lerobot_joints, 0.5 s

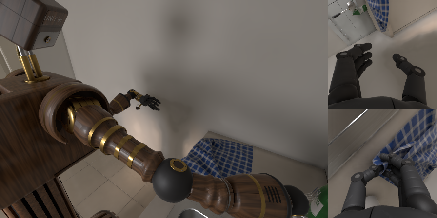R joints -14 79 45 121 -86 -110, 333 -737 942, 21 47 -85, 47 72 51, 0, tips 0 -4 141, 23 4 143, 0 11 147, -23 3 143. L joints 36 -11 72 -118 85 79, 665 -77 1062, 13 -95 -27, 48 30 -82, 49, tips 0 34 145, 23 -32 147, 0 -32 147, -23 -33 147. Torso joints 807. Camera -137 -731 1569, 72 53 -45, 59 -81 -2
{"right_j1.pos": -14.0, "right_j2.pos": 78.8, "right_j3.pos": 44.9, "right_j4.pos": 120.9, "right_j5.pos": -86.1, "right_j6.pos": -110.4, "right_grip.pos": 0, "right_thumb_x.pos": 0.0, "right_thumb_y.pos": -4.2, "right_thumb_z.pos": 141.2, "right_index_x.pos": 23.0, "right_index_y.pos": 3.5, "right_index_z.pos": 143.4, "right_middle_x.pos": 0.0, "right_middle_y.pos": 11.0, "right_middle_z.pos": 146.6, "right_ring_x.pos": -23.0, "right_ring_y.pos": 3.0, "right_ring_z.pos": 143.3, "left_j1.pos": 35.8, "left_j2.pos": -10.6, "left_j3.pos": 71.6, "left_j4.pos": -117.6, "left_j5.pos": 84.8, "left_j6.pos": 79.1, "left_grip.pos": 39, "left_thumb_x.pos": 0.0, "left_thumb_y.pos": 34.2, "left_thumb_z.pos": 144.9, "left_index_x.pos": 23.0, "left_index_y.pos": -32.5, "left_index_z.pos": 146.7, "left_middle_x.pos": 0.0, "left_middle_y.pos": -32.5, "left_middle_z.pos": 146.7, "left_ring_x.pos": -23.0, "left_ring_y.pos": -32.5, "left_ring_z.pos": 146.7, "t1.pos": 807.1}

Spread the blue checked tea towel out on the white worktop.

{"right_j1.pos": -15.8, "right_j2.pos": 79.2, "right_j3.pos": 44.9, "right_j4.pos": 123.2, "right_j5.pos": -85.3, "right_j6.pos": -104.6, "right_grip.pos": 5, "right_thumb_x.pos": 0.0, "right_thumb_y.pos": -14.3, "right_thumb_z.pos": 144.5, "right_index_x.pos": 23.0, "right_index_y.pos": 13.0, "right_index_z.pos": 146.5, "right_middle_x.pos": 0.0, "right_middle_y.pos": 13.0, "right_middle_z.pos": 146.4, "right_ring_x.pos": -23.0, "right_ring_y.pos": 13.0, "right_ring_z.pos": 146.7, "left_j1.pos": 35.8, "left_j2.pos": -10.6, "left_j3.pos": 71.6, "left_j4.pos": -117.6, "left_j5.pos": 84.8, "left_j6.pos": 79.1, "left_grip.pos": 39, "left_thumb_x.pos": 0.0, "left_thumb_y.pos": 34.2, "left_thumb_z.pos": 144.9, "left_index_x.pos": 23.0, "left_index_y.pos": -32.6, "left_index_z.pos": 146.7, "left_middle_x.pos": 0.0, "left_middle_y.pos": -32.7, "left_middle_z.pos": 146.7, "left_ring_x.pos": -23.0, "left_ring_y.pos": -32.7, "left_ring_z.pos": 146.7, "t1.pos": 807.1}
